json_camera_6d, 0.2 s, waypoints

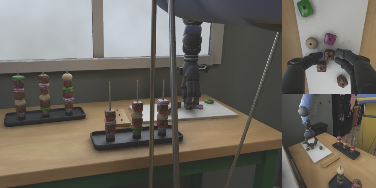R 206 34 1312, -2 97 25, 18 25 -95, 37, tips 0 -30 177, 15 29 178, -15 29 178. Camera 414, 2 -97 -26
{"arm": {"position": [0.206, 0.034, 1.312], "rotation": [0.983, -0.029, 0.180, 0.181, 0.253, -0.950], "gripper": 0.037, "thumb": [0.000, -0.030, 0.177], "index": [0.015, 0.029, 0.178], "middle": [-0.015, 0.029, 0.178]}}

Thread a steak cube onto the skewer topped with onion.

{"arm": {"position": [0.206, 0.036, 1.313], "rotation": [0.983, -0.029, 0.180, 0.181, 0.256, -0.950], "gripper": 0.027, "thumb": [0.000, -0.025, 0.177], "index": [0.015, 0.024, 0.178], "middle": [-0.015, 0.024, 0.178]}}
